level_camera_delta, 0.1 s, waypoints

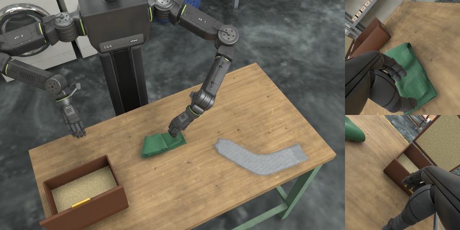R -426 1176 805, 2 100 -5, 50 -5 -87, 79, tips 12 -6 105, 18 85 105, 3 85 105, -11 86 102, -23 85 87. L -14 1257 833, -8 100 -3, 91 9 41, 41, tips 12 -12 105, 18 -66 105, 3 -66 105, -10 -66 102, -23 -68 92. Base. Camera 1309, -2 81 59, 100 3 0

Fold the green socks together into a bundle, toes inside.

R499500499500499499499t500501500i500500500m500501500r500500500l500500501 L502501500500500501501t500500500i500500500m500499500r500500500l500500500 B500499500
